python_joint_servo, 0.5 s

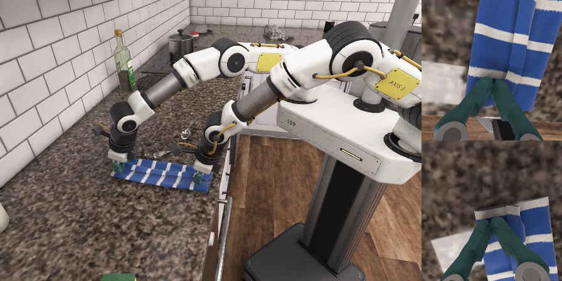R joints 11 71 -1 47 -15 50 42, 641 -342 31, 16 -26 -95, -71 -70 7, 0. L joints -27 54 15 82 -8 29 -8, 471 -166 30, 14 -27 -95, -76 -65 7, 0. Torso joints 742. Camera 785 332 557, -48 -67 -56, -81 58 0
right.servo_j([0.197, 1.240, -0.017, 0.824, -0.268, 0.877, 0.728])
right.gripper.move(0.000)
left.servo_j([-0.467, 0.945, 0.264, 1.440, -0.148, 0.504, -0.137])
left.gripper.move(0.000)
torso.move(0.742)

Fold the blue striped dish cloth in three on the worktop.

right.servo_j([0.196, 1.279, -0.019, 0.800, -0.267, 0.862, 0.731])
left.servo_j([-0.473, 0.978, 0.258, 1.430, -0.152, 0.479, -0.137])
